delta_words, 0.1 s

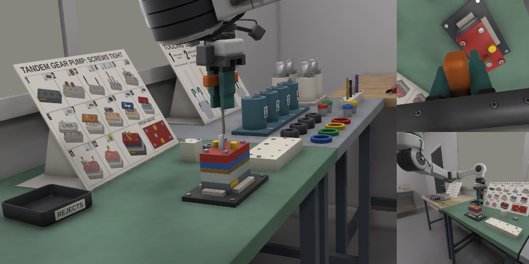R 38 161 1002, 0 100 0, 60 0 -80, 21. Base. Camera 1169, -1 21 98, 100 6 0

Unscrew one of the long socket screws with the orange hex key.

R up 1 cw 28 close 21 B500500500
